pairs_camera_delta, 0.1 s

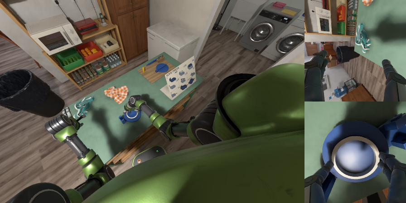R -195 110 972, 0 50 86, 98 -16 9, 104, tips 0 -60 146, 12 62 147, -12 61 147. L -544 109 708, -53 -25 81, 37 79 49, 126, tips 0 75 145, 12 -74 147, -12 -74 147. Base. Camera 945, 0 -50 -87

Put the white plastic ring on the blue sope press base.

R: position x=+0 y=+3 z=+5 grip=-14 thumb thumb_x=+0 thumb_y=+18 thumb_z=+2 index index_x=+0 index_y=-14 index_z=+1 middle middle_x=+0 middle_y=-15 middle_z=+2 | L: position x=+0 y=+0 z=+0 index index_x=+0 index_y=+0 index_z=+0 middle middle_x=+0 middle_y=+0 middle_z=+0 | base forward=+0 left=+0 turn_left=+0.0
